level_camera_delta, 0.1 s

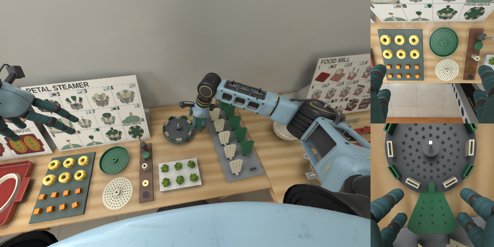R 49 559 371, -15 99 0, -6 -1 100, 71, tips 19 -44 131, 19 43 131, -19 43 132, -19 -43 131. L -365 319 192, 0 100 0, 99 0 15, 112, tips 19 66 131, 19 -66 131, -19 -66 131, -19 66 131. Base. Head -9 57. Camera 641, 0 84 54, 100 0 0

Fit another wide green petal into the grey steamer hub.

R503473499501498500501t500500500i500500500m500500500r500499500 L500500500 B500500500 E500500
